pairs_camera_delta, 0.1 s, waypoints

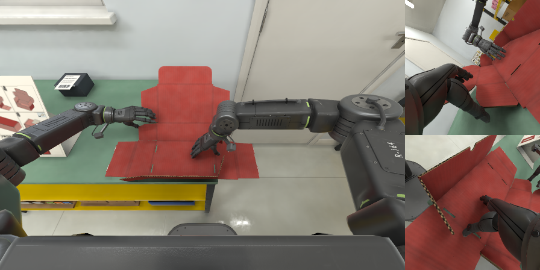R 44 72 585, 36 54 76, -93 21 30, 81, tips 15 24 105, 23 120 82, 4 128 87, -15 122 81, -32 104 71. L -236 -47 628, 60 26 75, -80 28 54, 81, tips 13 10 103, 18 -85 105, 3 -90 105, -11 -90 102, -23 -88 85. Base. Head 0 54. Camera 1305, 0 -58 -81

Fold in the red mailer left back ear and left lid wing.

R: position x=+1 y=+0 z=+1 rotation rx=-0.2 ry=+0.6 rz=-0.5 thumb thumb_x=+0 thumb_y=+0 thumb_z=+0 index index_x=+1 index_y=+1 index_z=-1 middle middle_x=+0 middle_y=+5 middle_z=-7 ring ring_x=+1 ring_y=+0 ring_z=+0 little little_x=+0 little_y=+0 little_z=+0 | L: position x=+23 y=+18 z=-18 rotation rx=-3.4 ry=-3.5 rz=+5.0 thumb thumb_x=+0 thumb_y=+0 thumb_z=+0 index index_x=+0 index_y=-4 index_z=-2 middle middle_x=+0 middle_y=+1 middle_z=+0 | base forward=+0 left=+0 turn_left=+0.0 | head pan=-0.1 tilt=+0.0
